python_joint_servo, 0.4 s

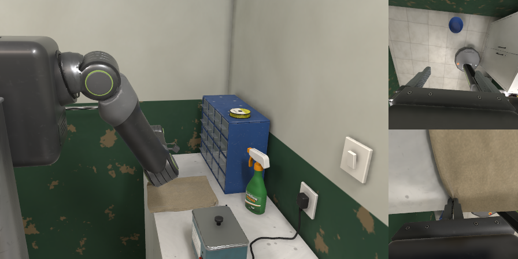R joints 10 27 84 27 -96 89, 449 -404 914, -2 0 -100, -100 -2 2, 3. L joints 7 145 135 -41 61 -151, 311 320 1370, 0 0 -100, 0 -100 0, 110. Torso joints 921. Camera -749 -281 1576, 92 -22 -34, -22 -98 3
right.servo_j([0.170, 0.479, 1.473, 0.478, -1.668, 1.553])
right.gripper.move(0.003)
left.servo_j([0.122, 2.529, 2.353, -0.712, 1.059, -2.629])
left.gripper.move(0.110)
torso.move(0.921)

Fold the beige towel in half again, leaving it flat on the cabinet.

right.servo_j([0.167, 0.487, 1.499, 0.487, -1.687, 1.563])
right.gripper.move(0.000)
left.servo_j([0.124, 2.527, 2.354, -0.713, 1.061, -2.627])
